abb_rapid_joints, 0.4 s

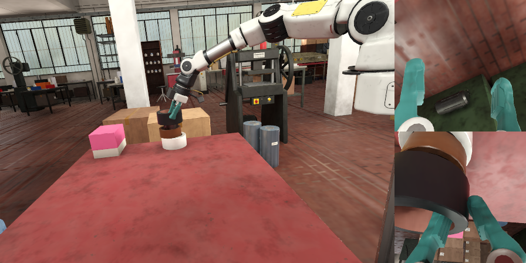R joints 113 77 51 57 -45 40 -45, 127 -793 146, 28 -37 -89, 50 84 -19, 16. L joints 15 52 65 76 134 -80 -132, 509 -14 317, 0 0 -100, 0 100 0, 72. Torso joints 734. Camera 708 -163 325, -72 -63 -29, -64 77 -9
T_ROB_R: MoveAbsJ [112.6,77.1,51.4,57.4,-45.4,40.3,-45.1], vmax, fine, tool0;
T_ROB_R: g_MoveTo 16.0;
T_ROB_L: MoveAbsJ [14.8,51.5,64.9,75.9,134.0,-80.2,-131.7], vmax, fine, tool0;
T_ROB_L: g_MoveTo 72.0;
Set_torso [734.4];

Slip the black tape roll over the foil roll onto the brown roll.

T_ROB_R: MoveAbsJ [111.7,79.7,50.3,55.9,-45.6,38.6,-45.8], vmax, fine, tool0;
T_ROB_R: g_MoveTo 30.0;
